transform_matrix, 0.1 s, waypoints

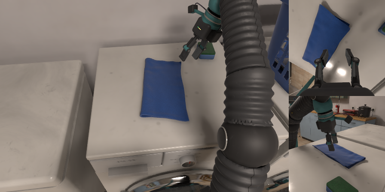R 600 -28 101, 9 30 -95, 40 -89 -24, 52. Camera 94 187 462, 67 -7 -74, -11 -99 -1
matrix: 0.914 0.395 0.090 0.600 0.354 -0.886 0.300 -0.028 0.198 -0.242 -0.950 0.101; gripper: 0.052

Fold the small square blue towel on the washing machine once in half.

matrix: 0.923 0.384 0.020 0.518 0.382 -0.922 0.063 -0.014 0.043 -0.050 -0.998 0.112; gripper: 0.060
